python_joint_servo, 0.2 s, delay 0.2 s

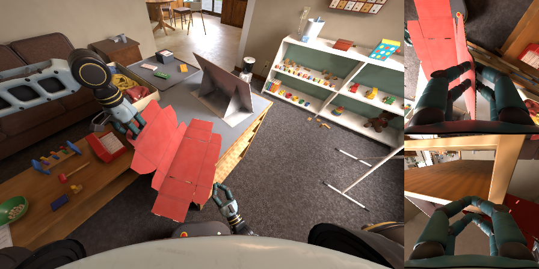R joints -25 17 -35 73 -165 -58 78, 316 -82 757, 89 42 17, -43 90 0, 0, tips 19 -5 130, 19 4 131, -19 6 131, -19 -3 131. L joints 110 59 -102 114 104 -88 -55, 426 214 1049, -2 -5 -100, 34 94 -5, 0, tips 19 5 130, 19 -7 130, -19 -6 130, -19 6 130. Torso joints 719. Base. Head -3 53. Camera 126 -3 1416, 61 -3 -80, -5 -100 0
right.servo_j([-0.438, 0.290, -0.619, 1.272, -2.881, -1.019, 1.353])
right.gripper.move(0.000)
right.move_thumb(0.019, -0.005, 0.130)
right.move_index(0.019, 0.004, 0.131)
right.move_middle(-0.019, 0.006, 0.131)
right.move_ring(-0.019, -0.003, 0.131)
left.servo_j([1.921, 1.024, -1.789, 1.993, 1.809, -1.542, -0.964])
left.gripper.move(0.000)
left.move_thumb(0.019, 0.005, 0.130)
left.move_index(0.019, -0.007, 0.130)
left.move_middle(-0.019, -0.006, 0.130)
left.move_ring(-0.019, 0.006, 0.130)
torso.move(0.719)
base.move(0.000, 0.000, 0.000)
head.move(-0.051, 0.919)

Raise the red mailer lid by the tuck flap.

right.servo_j([-0.441, 0.292, -0.618, 1.280, -2.880, -1.015, 1.352])
right.move_thumb(0.019, 0.018, 0.115)
right.move_index(0.019, -0.031, 0.104)
right.move_middle(-0.019, -0.028, 0.105)
right.move_ring(-0.019, 0.030, 0.104)
left.servo_j([1.913, 0.907, -1.801, 1.853, 1.798, -1.547, -1.184])
left.gripper.move(0.001)
left.move_thumb(0.019, -0.017, 0.116)
left.move_index(0.019, 0.025, 0.107)
left.move_middle(-0.019, 0.026, 0.107)
left.move_ring(-0.019, -0.026, 0.107)
torso.move(0.718)
